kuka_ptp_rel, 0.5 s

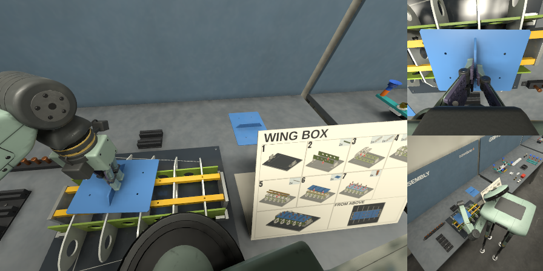R joints -104 104 60 136 58 99 -23, 467 144 108, 0 -1 -100, 28 96 -1, 3. Torso joints 604. Base. Head -17 49. Camera 231 -23 481, 63 -20 -75, -30 -96 0

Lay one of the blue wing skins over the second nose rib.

PTP_REL {A1 -6.04, A2 -1.17, A3 1.20, A4 -0.16, A5 1.56, A6 0.21, A7 2.92}
GRIP(0.0)
SET_torso({t1 1.1})
